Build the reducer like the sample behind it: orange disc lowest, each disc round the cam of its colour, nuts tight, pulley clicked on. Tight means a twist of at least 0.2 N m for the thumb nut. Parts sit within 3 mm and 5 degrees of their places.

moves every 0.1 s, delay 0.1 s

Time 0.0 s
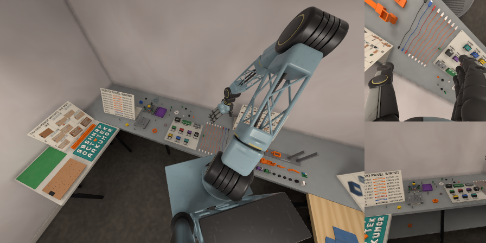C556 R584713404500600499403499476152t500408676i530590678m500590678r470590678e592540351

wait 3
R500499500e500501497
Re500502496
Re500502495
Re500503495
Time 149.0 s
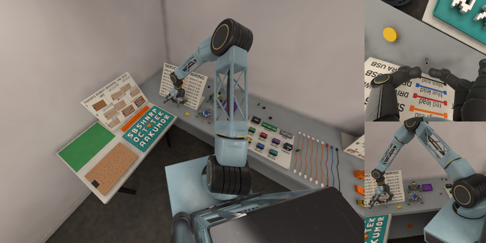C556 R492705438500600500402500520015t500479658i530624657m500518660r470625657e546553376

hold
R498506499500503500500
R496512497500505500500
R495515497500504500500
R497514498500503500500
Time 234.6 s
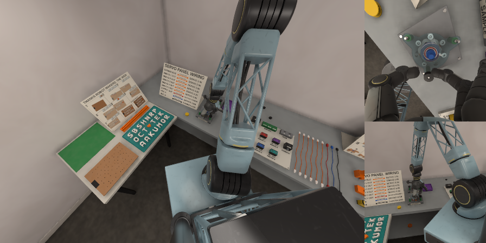C556 R555703401500600500589500546027t500476657i530625656m500527661r470624657e551528352

R513501488
R511500482m500497499
R502500481m500496499
R499500484m500494498
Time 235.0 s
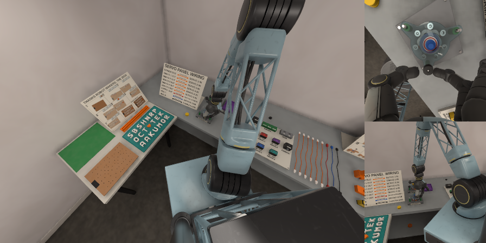C556 R558703395500600500589500546030t500474657i530625656m500528662r470624657e554527350

R512500497m500492497
R525500511
R515501513m500498499
R496500508m500501501
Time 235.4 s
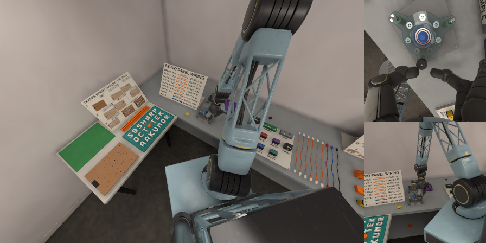C556 R564703396499600499589501546026t500472658i530625656m500521659r470624657e558528350

R487499513m500502501
R488499520t500501500
R494499525
R499499527t500502500
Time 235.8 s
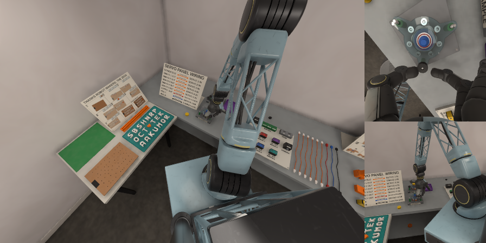C556 R562703399500600498588501547028t500471658i530625656m500523660r470624657e556528353

R500500525
R503502510t500508498
Rt500508498
Rt500509497
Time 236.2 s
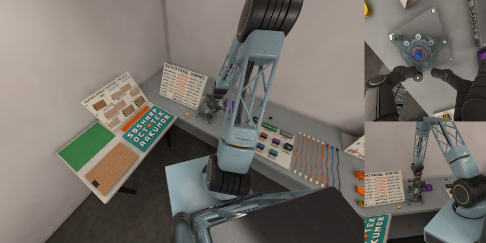C556 R561703405500600500589500546029t500470660i530625656m500523660r470624657e556530353

R500501499t500509497
R487500492t500509496
R475500485
R484499486t500503498
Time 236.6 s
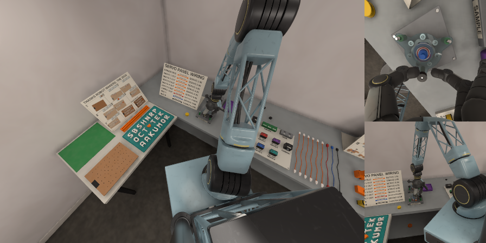C556 R557703402500600500589500546022t500477657i530625656m500523660r470624657e554529353

R504499492t500497501
R512501489t500496502
R509500484m500496499
R501499482t500498501m500496498
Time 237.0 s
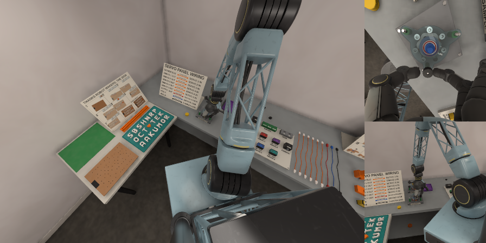C556 R558703397500600500589500546028t500476658i530625656m500527661r470624657e553527350

R499500484m500494498
R512501497t500499500m500492497
R525500511m500493497
R516500513m500498499
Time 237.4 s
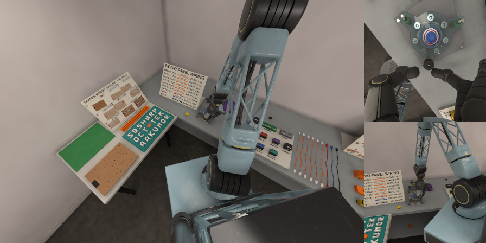C556 R563703396500600500589500546023t500475658i530625656m500522659r470624657e557527350

R496500508m500501501
R487500512m500502501
R490499517t500502499m500502501e494503505
R498499518t500503499e500504505
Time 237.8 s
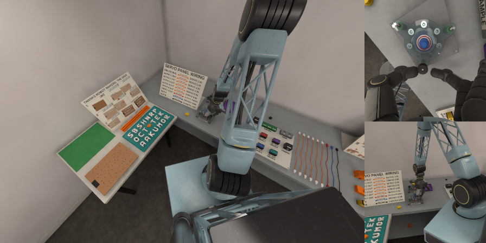C556 R561703400500600500589500546028t500471659i530625656m500523660r470624657e556528352

R503500516
R497500508t500506498
R489501497500498500500
R491500491500488500500t500506498
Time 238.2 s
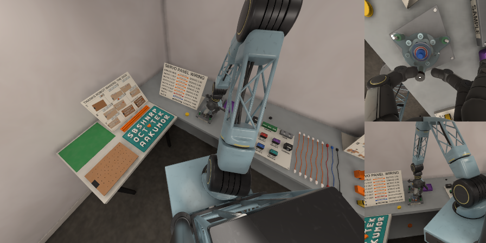C556 R558703403500600499588500547025t500474658i530625656m500523660r470624657e554529353

R499501490500478500500t500501500
R505501492500473500500t500499500
R504501492500475500500
R502500494500485500500t500499500
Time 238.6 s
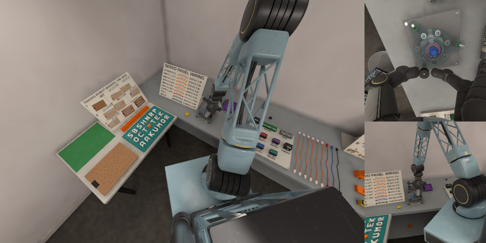C556 R559704399500600500566500575025t500475658i530625656m500523660r470624657e559528351

R501500498
hold
R500500501500500500500
Rt500502500m500498500
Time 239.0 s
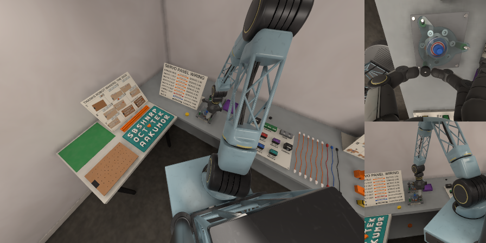C556 R559704399500600500563500578025t500475657i530625656m500523660r470624657e560528351

R500500500t500505500m500495500
hold
Rt500499500m500499500
Rt500505497i500496504m500489494r500497503
Rt500513493i500493506m500478487r500493506
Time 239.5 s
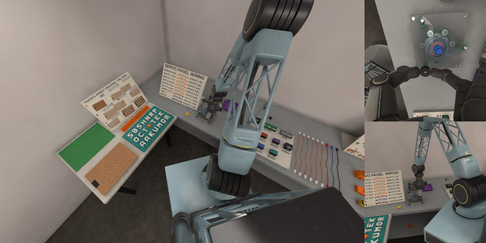C556 R559704399500600500563500578021t500476658i530625657m500521660r470624658e560528351

R500500500500503500500t500518490i500493506m500472482r500493506
R502499501500517500500i500492506r500492506
R504499502500533500500t500518491i500492506m500472483r500492506
R504499501501542500500i500492506r500492506
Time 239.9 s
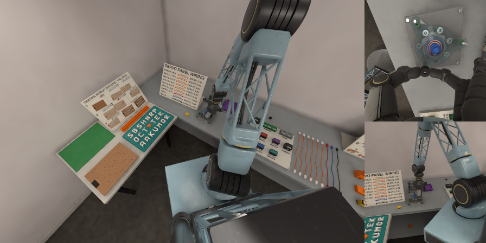C556 R560704399500600499580501560017t500478657i530615665m500518659r470614665e557528352

R504499500501545500500t500518490i500492505r500492505
R503499501501546500500i500492505r500492505e485500501
R502499503500547500500i500492505r500492505
R502499504500546500500i500492505r500492504
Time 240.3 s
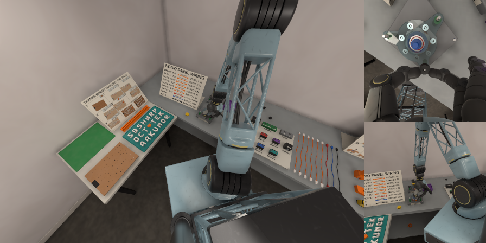C556 R560704397500600500600500496014t500478657i530605671m500516659r470605672e550528352

R503499504500541500500
R504499506501525500500
R506498508501510500500r500496502
R506498508500503500500
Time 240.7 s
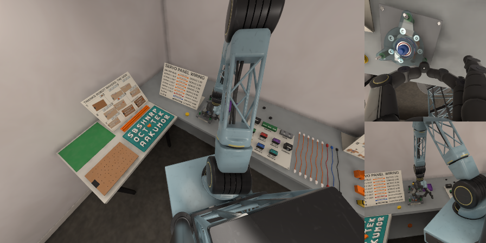C556 R559704396500600500591501459010t500479656i530600675m500513658r470598675e545528352

hold
Rt500512494m500483489
Rt500504498m500494497r500501500
Rt500499500m500499500r500502499
Rm500501500r500501499
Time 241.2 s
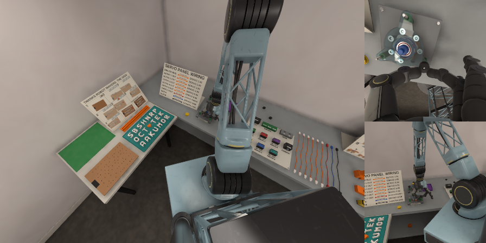C556 R559704396500600500591500459012t500478656i530599675m500514659r470596676e545528352

Rt500500499
Rt500501499m500500499
Rt500500499m500501499
Rt500498500i500508495m500506499r500509495
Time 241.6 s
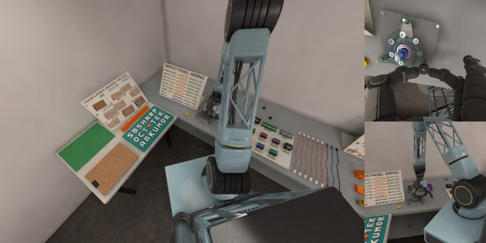C556 R560703397500600500591500458019t500474657i530599675m500517659r470597675e545528352

Rt500498500i500514491m500507499r500518489
Rt500498501i500515490m500507501r500520488
Ri500515489m500503501r500517489
Ri500512491r500510492
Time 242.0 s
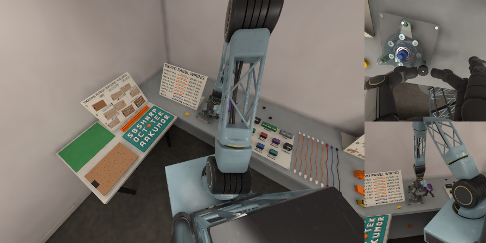C556 R560703398500600500591500458028t500472657i530611667m500523659r470613666e545528352

R501500500500498500500t500500501i500509493r500506495
R500500500500485500500m500499501
R499500501500472499500t500501501
R498500501500466499500
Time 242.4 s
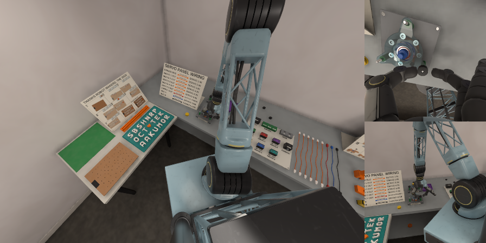C556 R561703398500600500596500473030t500471658i530624657m500524660r470624657e547528352

R497500501500464500500
R498500501500465500500t500501500
R499500502500469500500t500502500
R499500501500481500500t500503500
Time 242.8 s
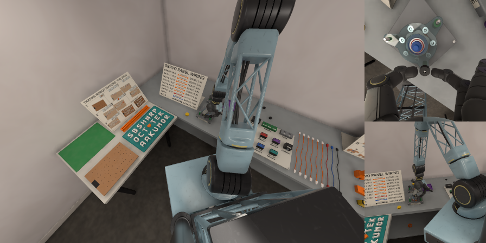C556 R559704398500600500597500526028t500472659i530624657m500523660r470624657e552528352

Rt500502499
hold
hold
R500500500500500500500t500503500m500496500
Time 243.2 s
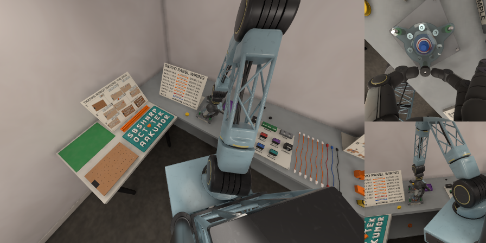C556 R559704398500600500593500536026t500474658i530624657m500523660r470624657e553528351

Rt500504500m500495500
Rt500504500m500495500
Rt500499500m500499499
Rt500506497i500498501m500488494r500498501
Rt500513492i500495504m500477486r500495504
Rt500518490i500493506m500470481r500493506
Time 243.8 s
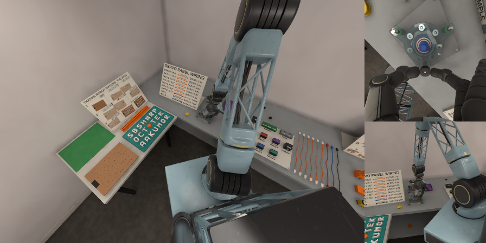C556 R560704398500600500593500536020t500477658i530622659m500520660r470622659e553528352

Ri500492506m500472482r500492506
R499499500500507500500t500518491i500492506m500471482r500492506
R499499500500521500500i500492506r500492506
R499499499500531500500i500492505r500492505
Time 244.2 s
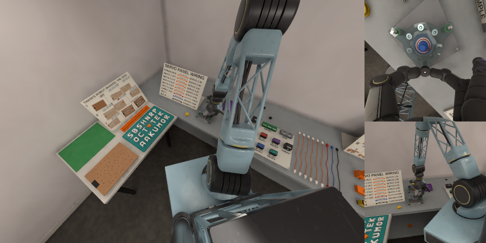C556 R559704398500600500596500528017t500478657i530613666m500519659r470613666e551528352

R499499499500536501500t500517490i500492505r500492505e488500501
R499499500500538501500i500492505r500492505
R499500501500536500500i500492505r500492504
R499500503500527499500
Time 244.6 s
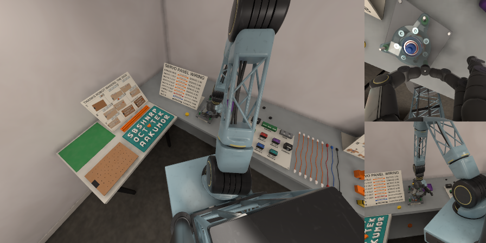C556 R559704398499600500597501475017t500479657i530604672m500518659r470604672e545528353

R500500502500513499500
Ri500499500r500495502
hold
hold
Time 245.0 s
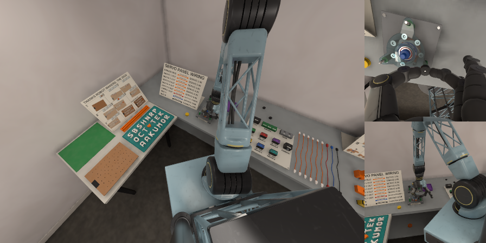C556 R559703398500600500591500459017t500479657i530599675m500519660r470597675e543528353

R500500501500501500500t500509496m500484492r500501500
Rt500500499m500499500r500502499
Rt500499500i500500501m500499500r500502499
Rt500499500m500499500
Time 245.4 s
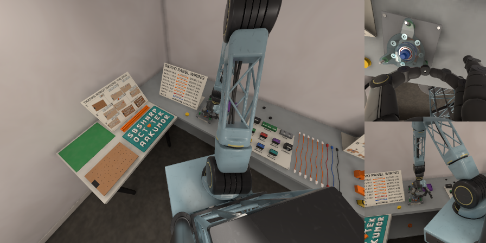C556 R559703398499600500591501458019t500478657i530599674m500520661r470597675e543528352

Rt500499500m500499499
Rt500499500i500499500m500500499
Rt500496500m500503499
Rt500496500
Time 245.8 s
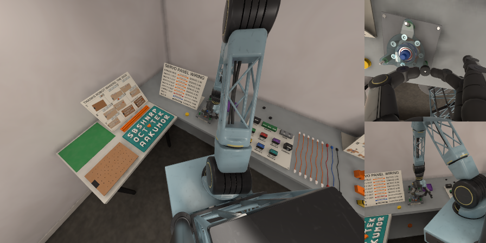C556 R559703398500600500591500458023t500476657i530598675m500522660r470597675e543528353

Rm500502500
Rt500499500i500506497r500507497
Rt500500501i500515491r500515491
Ri500515490r500516490
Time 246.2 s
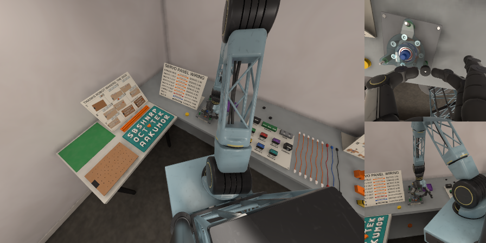C556 R559704398500600500591500458027t500473657i530605672m500524660r470604672e543528353

R500496500i500512491r500516489
R502489500i500512491r500512492
R511484500i500510492r500509493e506491488
R525485501r500505496e515492489
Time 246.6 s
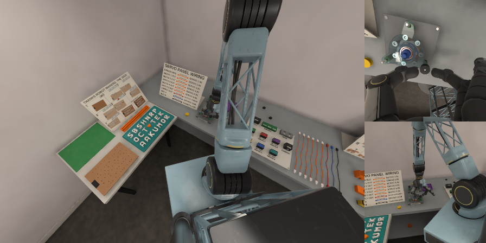C556 R560700398500600500591500458027t500473658i530621661m500524660r470621661e543527351

R541488503i500502498r500503497e523496493
R553491503i500504496e529499497
R560494502e533502499
R563496503r500504496e534505501
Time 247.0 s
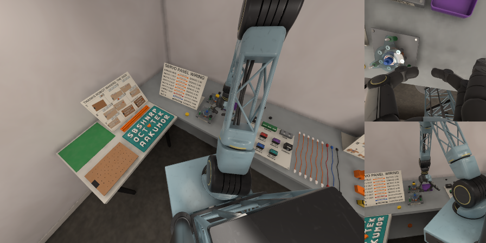C556 R583695400499600500591501458027t500473658i530621660m500524660r470621661e556525348

R562498503500499499500i500503497r500505496e534507502
R562499503e534509502
R562501503r500503497
R562502503i500503497
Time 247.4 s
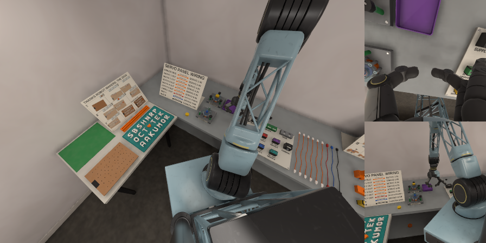C556 R607695401500600500591500459027t500473658i530621661m500524660r470624657e567528348

R562502503500500500500
R562503503
R562504503i500503497
R561504503
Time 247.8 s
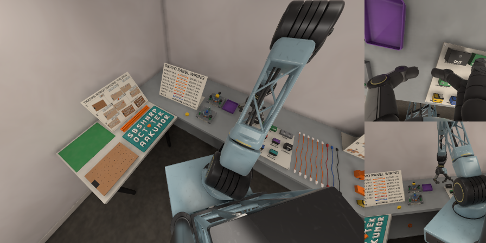C556 R637696402499600500591501459027t500473658i530619662m500524660r470625657e586537350

R561505503i500503497
R562507503i500506494e536523501
R562508503500499499500e536526501
R561509503e535528501
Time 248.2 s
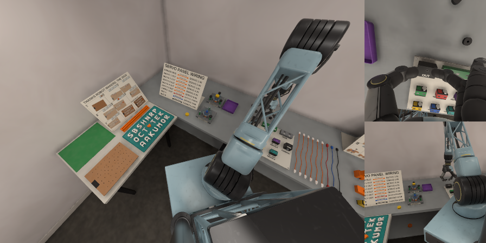C556 R664699404499600499592501460027t500473658i530618662m500524660r470625657e602547352

R559511503
R558513503
R549515502
R534517502
